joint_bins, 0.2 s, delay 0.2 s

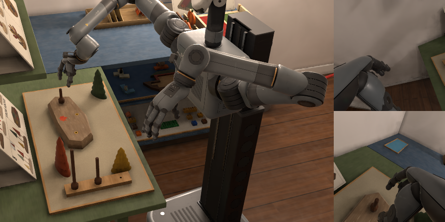R joints 101 101 -110 116 -115 76 -49, 498 -404 160, 29 10 -95, 7 -99 -8, 33, tips 16 12 123, 27 80 125, 6 44 75, -13 41 66. L joints 67 130 -29 140 109 -75 58, 416 314 418, 0 0 -100, -96 -27 0, 96, tips 17 13 122, 29 -106 123, 6 -107 125, -18 -107 121. Torso joints 627. Camera 964 1304 1297, -40 -70 -59, -89 46 5

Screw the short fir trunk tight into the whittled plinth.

126 133 129 127 129 115 96 88 128 128 128 128 128 128 128 128 128 128 128 128 128 128 128 128 128 128 128 255 128 128 128 128 128 128 128 128 128 128 128 128 128
